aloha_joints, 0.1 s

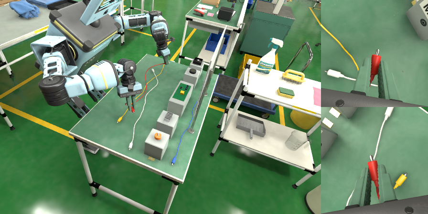R joints 135 53 -93 115 79 -97 102, 524 -292 124, 26 -24 -94, -67 -74 0, 13. L joints 133 41 -91 111 80 -100 111, 534 218 122, 25 23 -94, 69 -73 0, 13. Torso joints 305. Base. Camera 837 -934 816, -18 70 -69, 93 34 10
[2.322, 0.714, -1.594, 1.932, 1.391, -1.737, 1.941, 0.12, 2.355, 0.925, -1.626, 2.006, 1.377, -1.700, 1.788, 0.12, 0.305, 0.000, 0.000, 0.000]

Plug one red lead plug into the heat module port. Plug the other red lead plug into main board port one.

[2.306, 0.636, -1.586, 1.907, 1.370, -1.695, 1.835, 0.00, 2.342, 0.920, -1.617, 2.008, 1.361, -1.652, 1.655, 0.00, 0.305, 0.000, 0.000, 0.000]
